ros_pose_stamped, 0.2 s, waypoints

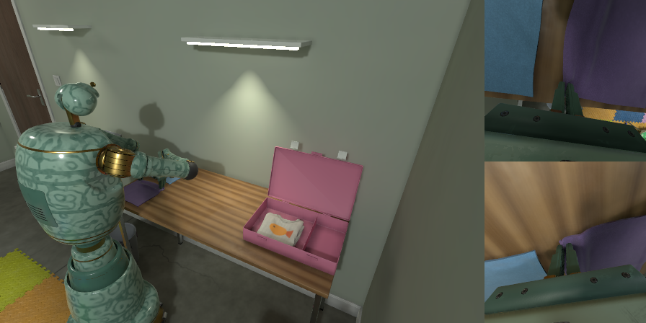R 448 -36 16, -8 23 -97, -100 4 9, 6. L 453 144 16, -10 -23 -97, -100 4 9, 5. Base. Camera -485 -1071 877, 78 42 -47, 48 -88 1
right_pose: {position: {x: 0.4483, y: -0.0362, z: 0.0162}, orientation: {x: -0.685, y: 0.718, z: 0.110, w: 0.051}}
right_gripper: {position: 0.0061}
left_pose: {position: {x: 0.4527, y: 0.1440, z: 0.0163}, orientation: {x: 0.691, y: -0.712, z: 0.049, w: 0.115}}
left_gripper: {position: 0.0047}
base: {forward: 0.0000, left: 0.0000, turn_left: 0.000}

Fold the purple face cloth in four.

right_pose: {position: {x: 0.4464, y: -0.0371, z: 0.0117}, orientation: {x: -0.684, y: 0.719, z: 0.111, w: 0.046}}
right_gripper: {position: 0.0064}
left_pose: {position: {x: 0.4511, y: 0.1450, z: 0.0118}, orientation: {x: 0.691, y: -0.713, z: 0.046, w: 0.112}}
left_gripper: {position: 0.0000}
base: {forward: 0.0000, left: 0.0001, turn_left: 0.000}
